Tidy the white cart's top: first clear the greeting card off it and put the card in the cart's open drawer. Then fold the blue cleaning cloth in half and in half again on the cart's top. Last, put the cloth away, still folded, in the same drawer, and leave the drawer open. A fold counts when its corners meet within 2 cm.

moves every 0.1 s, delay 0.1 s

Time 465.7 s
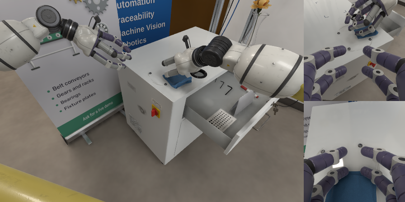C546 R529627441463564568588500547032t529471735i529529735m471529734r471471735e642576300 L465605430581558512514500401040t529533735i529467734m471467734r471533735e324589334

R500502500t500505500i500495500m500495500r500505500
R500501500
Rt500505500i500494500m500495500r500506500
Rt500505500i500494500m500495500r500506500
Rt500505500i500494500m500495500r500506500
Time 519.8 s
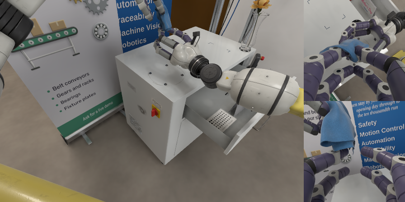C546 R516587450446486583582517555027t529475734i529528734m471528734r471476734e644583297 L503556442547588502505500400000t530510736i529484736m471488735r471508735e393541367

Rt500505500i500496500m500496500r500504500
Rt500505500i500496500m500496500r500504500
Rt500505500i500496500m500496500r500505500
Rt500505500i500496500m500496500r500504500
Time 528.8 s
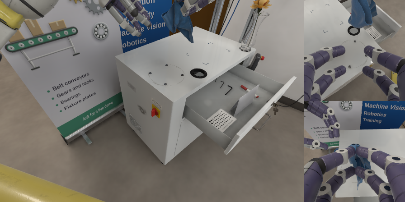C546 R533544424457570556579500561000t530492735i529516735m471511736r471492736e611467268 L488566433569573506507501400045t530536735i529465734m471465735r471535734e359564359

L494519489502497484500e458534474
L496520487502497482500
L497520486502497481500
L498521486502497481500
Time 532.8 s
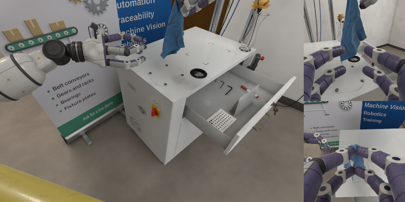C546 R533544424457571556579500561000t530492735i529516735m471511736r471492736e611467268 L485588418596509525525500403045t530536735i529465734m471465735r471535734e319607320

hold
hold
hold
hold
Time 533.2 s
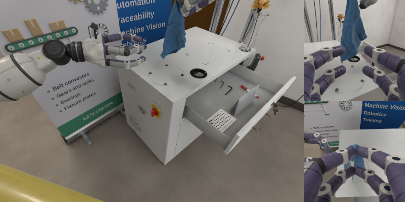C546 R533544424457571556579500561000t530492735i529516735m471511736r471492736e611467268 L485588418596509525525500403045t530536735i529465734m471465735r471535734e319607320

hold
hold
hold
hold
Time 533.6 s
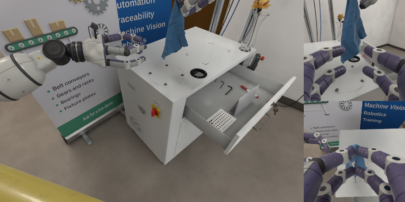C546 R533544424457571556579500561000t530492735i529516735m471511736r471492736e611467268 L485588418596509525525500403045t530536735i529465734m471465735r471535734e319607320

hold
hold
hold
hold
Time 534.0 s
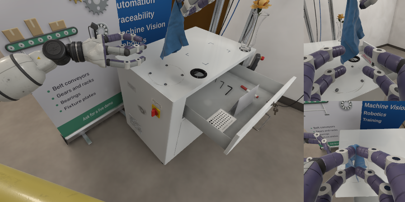C546 R533544424457571556579500561000t530492735i529516735m471511736r471492736e611467268 L485588418596509525525500403045t530536735i529465734m471465735r471535734e319607320

hold
hold
hold
hold
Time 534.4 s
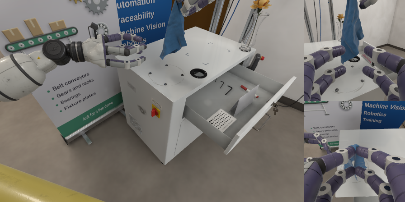C546 R533544424457571556579500561000t530492735i529516735m471511736r471492736e611467268 L485588418596509525525500403045t530536735i529465734m471465735r471535734e319607320

hold
hold
hold
hold
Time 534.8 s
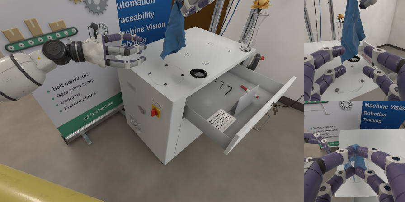C546 R533544424457571556579500561000t530492735i529516735m471511736r471492736e611467268 L485588418596509525525500403045t530536735i529465734m471465735r471535734e319607320

hold
hold
hold
hold
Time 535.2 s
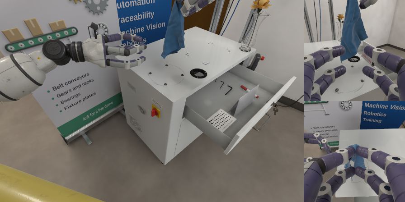C546 R533544424457571556579500561000t530492735i529516735m471511736r471492736e611467268 L485588418596509525525500403045t530536735i529465734m471465735r471535734e319607320

hold
hold
hold
hold
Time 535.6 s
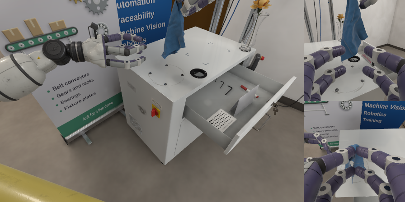C546 R533544424457571556579500561000t530492735i529516735m471511736r471492736e611467268 L485588418596509525525500403045t530536735i529465734m471465735r471535734e319607320

hold
hold
hold
hold
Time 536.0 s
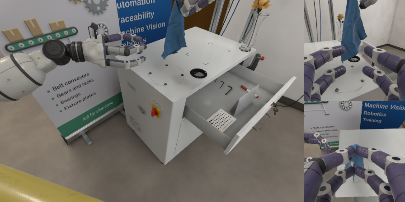C546 R533544424457571556579500561000t530492735i529516735m471511736r471492736e611467268 L485588418596509525525500403045t530536735i529465734m471465735r471535734e319607320

hold
hold
hold
hold
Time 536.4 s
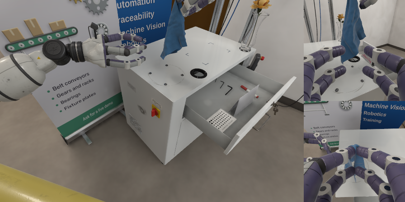C546 R533544424457571556579500561000t530492735i529516735m471511736r471492736e611467268 L485588418596509525525500403045t530536735i529465734m471465735r471535734e319607320

hold
hold
hold
hold
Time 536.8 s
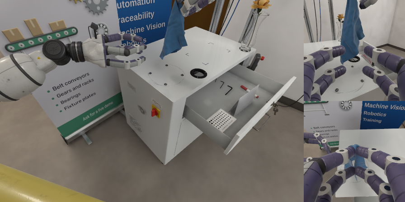C546 R533544424457571556579500561000t530492735i529516735m471511736r471492736e611467268 L485588418596509525525500403045t530536735i529465734m471465735r471535734e319607320

hold
hold
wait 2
Le496491501
Le494484502
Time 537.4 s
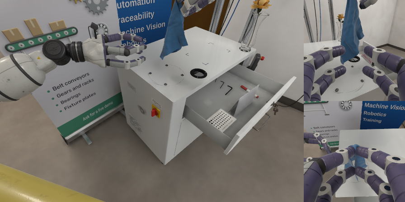C546 R533544424457571556579500561000t530492735i529516735m471511736r471492736e611467268 L485588418596509525525500403045t530536735i529465734m471465735r471535734e319607320

Le492481501
Le493481501
Le493481501
Le495482502
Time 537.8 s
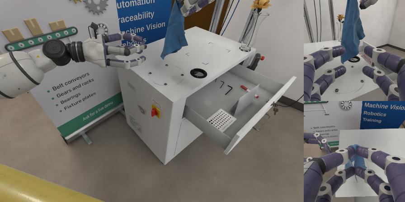C546 R533544424457571556579500561000t530492735i529516735m471511736r471492736e611467268 L486588418596508525525500403045t530536735i529465734m471465735r471535734e316600321

Le496484502
Le495483501
Le496482502
Le497484502
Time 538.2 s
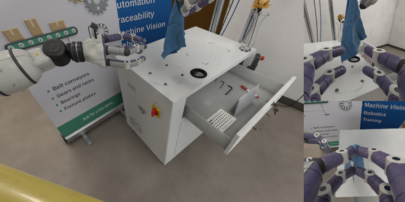C546 R533544424457571556579500561000t530492735i529516735m471511736r471492736e611467268 L485588418596508525525500403045t530536735i529465734m471465735r471535734e314593322

Le496484501
hold
Le497485501
hold
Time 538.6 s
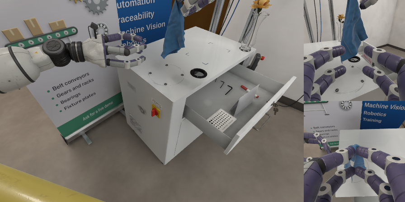C546 R533544424457571556579500561000t530492735i529516735m471511736r471492736e611467268 L485587418596508525525500403045t530536735i529465734m471465735r471535734e313587323

Re511507504
Re519513507
Re520514508
Re520515508
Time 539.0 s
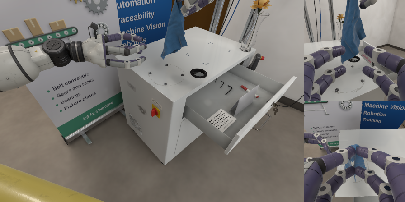C546 R533544424457571556579499561000t530492735i529516735m471511736r471492736e614469269 L485588418596509525525500403045t530536735i529465734m471465735r471535734e313584323

Re521516508
Re520517509
R500500501500499501500e520518509
Re519520510
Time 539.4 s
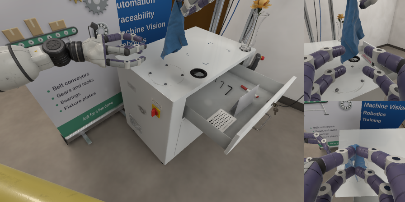C546 R533544424457571556579499561000t530492735i529516735m471511736r471492736e622475272 L485588418596509525525500403045t530536735i529465734m471465735r471535734e313584323

Re519521510
Re518522510
Re518523511
Re518525511
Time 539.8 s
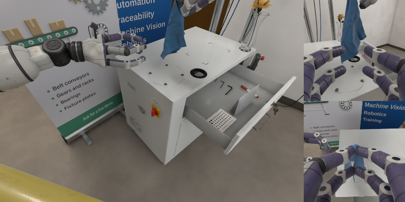C546 R533544424457571556579499562000t530492735i529516735m471511736r471492736e630483276 L485588418596509525525500403045t530536735i529465734m471465735r471535734e313584323

Re516525511
R500501500e514526512
Re513527512
Re512527512
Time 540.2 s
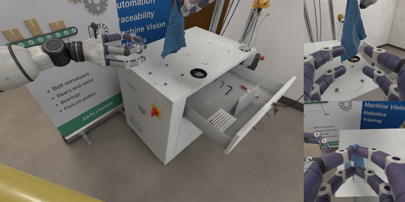C546 R533544424457571556579500561000t530492735i529516735m471511736r471492736e636493280 L485588418596509525525500403045t530536735i529465734m471465735r471535734e313584323

Re511528512
R500500501500501501500e506520509 L501500499500499500500
R499501501500502501500e502511506 L503500497500497499500
R497500500500504500500e498501502 L505500494501495499500
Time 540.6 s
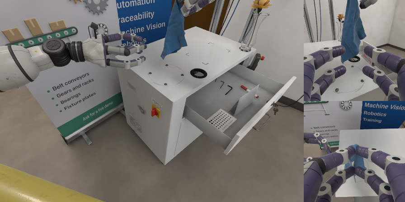C546 R533544424457571556579500561000t530492735i529516735m471511736r471492736e640503285 L486588418596509526526500403045t530536735i529465734m471465735r471535734e313584323

R497500500500505500500 L507500492502493499500
R496500501500506500500 L509500491502492499500
R497501501500507500500 L509499491502492498500
R497501501500507500500 L509499490502492498500
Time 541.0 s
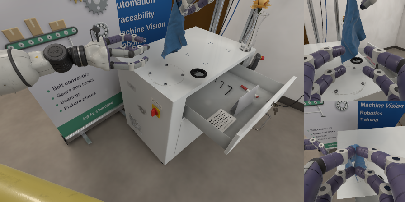C546 R532544425461571559583501555000t529492735i529516735m471511736r471492736e639502285 L488588416593507535535502406045t530536735i529465734m471465735r471535734e311581322

R497499501501507500500 L510499489502491498500
R497500501500508499500 L511499489502491498500
R496501501500508500500 L511500489502490499500
R495500502500509499500 L511501489501489499500
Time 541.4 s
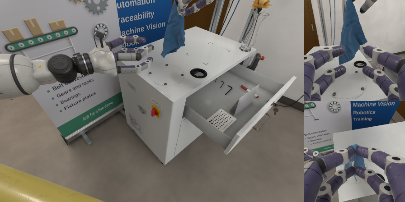C546 R531544426467571563589501545000t529492735i529517735m471511736r471492736e635497284 L493586412588501547547503412045t530536735i529465734m471465735r471535734e311573324

R495501502500511499500 L517500485502487498500
R494499503501513499500 L520501483503484498500
R493501503501514500500 L521501484504482497500
R494500502500514500500 L523500486504482497500e549510544
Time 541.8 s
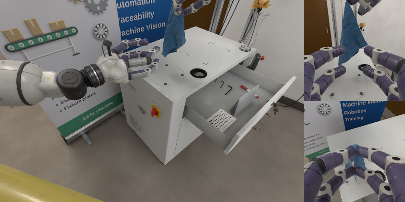C546 R530544427478571567595501531000t529493735i529517735m471511736r471492736e628491284 L498586407577497564564504423045t530536735i529465734m471465735r471535734e319569332

R495500502500513499500 L524500488503483497500e561508547
R495500503501512499500 L524499491504483497500e567512546
R495501502501511499500 L524499493504483497500e571519542
R495501502500510500500 L524500495503483496500e577517539
